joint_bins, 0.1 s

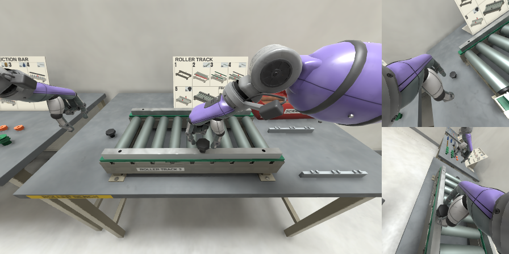R joints 127 46 -80 118 99 -62 -3, 448 -32 951, 0 0 -100, 26 97 0, 26, tips 15 17 125, 15 73 126, 6 44 70, -10 41 62. L joints 116 79 -65 110 75 -75 32, 527 358 967, 0 0 -100, -100 -1 0, 33, tips 15 -13 124, 15 -80 126, 6 -43 74, -10 -40 66. Torso joints 312. Base. Head 0 39. Camera 202 0 1204, 78 0 -63, 0 -100 0

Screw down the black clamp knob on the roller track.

128 128 128 128 128 128 128 60 123 131 128 133 126 128 128 128 128 128 128 128 128 128 128 128 128 128 128 89 128 128 128 128 128 128 128 128 128 128 128 128 128 128 128 128 128 128
